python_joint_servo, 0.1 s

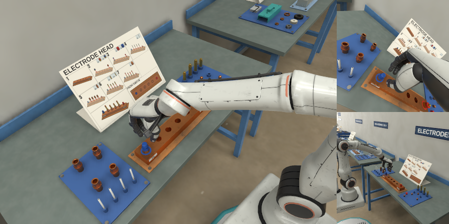R joints -22 -10 123 -27 35 18, 542 178 114, 3 -1 -100, 99 14 3, 29, tips 21 42 177, 34 92 178, 9 92 178, -14 58 87, -31 56 79. Torso joints 408. Base. Camera 46 449 826, 54 -41 -73, -66 -75 -7
arm.servo_j([-0.384, -0.173, 2.144, -0.477, 0.616, 0.307])
arm.gripper.move(0.029)
arm.move_thumb(0.021, 0.042, 0.177)
arm.move_index(0.034, 0.092, 0.178)
arm.move_middle(0.009, 0.092, 0.178)
arm.move_ring(-0.014, 0.058, 0.087)
arm.move_little(-0.031, 0.056, 0.079)
torso.move(0.408)
base.move(0.000, 0.000, 0.000)

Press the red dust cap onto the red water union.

arm.servo_j([-0.237, -0.207, 2.141, -0.192, 0.616, -0.122])
arm.gripper.move(0.028)
arm.move_index(0.034, 0.091, 0.178)
arm.move_middle(0.009, 0.091, 0.178)
arm.move_ring(-0.014, 0.058, 0.091)
arm.move_little(-0.031, 0.056, 0.081)
